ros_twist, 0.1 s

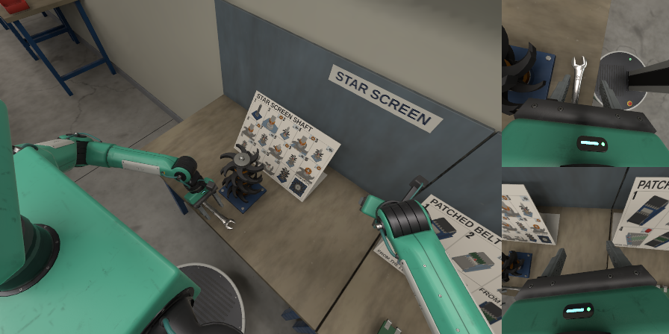R 582 -396 330, 56 5 -83, 9 -100 1, 80. L 383 64 83, -5 -54 -84, -99 11 -1, 58. Base. Camera 147 -255 956, 46 30 -83, 57 -82 2

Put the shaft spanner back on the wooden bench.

right_twist: {linear: {x: 0.000, y: 0.000, z: 0.000}, angular: {x: 0.00, y: 0.00, z: 0.00}}
right_gripper: {position: 0.080}
left_twist: {linear: {x: -0.116, y: 0.055, z: 0.169}, angular: {x: 0.00, y: 0.00, z: 0.00}}
left_gripper: {position: 0.070}
cmd_vel: {linear: {x: 0.000, y: 0.000}, angular: {z: 0.00}}
